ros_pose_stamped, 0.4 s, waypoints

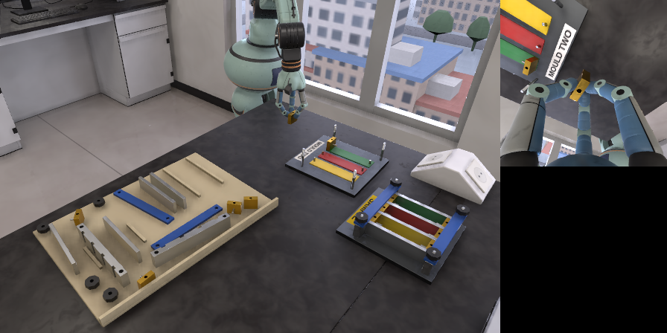R 498 -489 137, 8 0 -100, -100 0 -8, 9, tips 0 -18 147, 8 6 145, -8 6 145. Base. Camera 1142 -1446 733, -53 62 -58, 76 65 0
pose: {position: {x: 0.4976, y: -0.4892, z: 0.1370}, orientation: {x: -0.707, y: 0.706, z: -0.030, w: 0.028}}
gripper: {position: 0.0092}
thumb: {thumb_x: 0.0000, thumb_y: -0.0184, thumb_z: 0.1467}
index: {index_x: 0.0079, index_y: 0.0058, index_z: 0.1446}
middle: {middle_x: -0.0077, middle_y: 0.0060, middle_z: 0.1450}
base: {forward: 0.0000, left: 0.0000, turn_left: 0.000}

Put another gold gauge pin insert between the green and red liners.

pose: {position: {x: 0.4973, y: -0.4890, z: 0.1376}, orientation: {x: -0.708, y: 0.705, z: -0.031, w: 0.028}}
gripper: {position: 0.0000}
thumb: {thumb_x: 0.0000, thumb_y: -0.0078, thumb_z: 0.1420}
index: {index_x: 0.0061, index_y: -0.0014, index_z: 0.1423}
middle: {middle_x: -0.0051, middle_y: -0.0019, middle_z: 0.1420}
base: {forward: -0.0020, left: 0.0431, turn_left: 0.001}
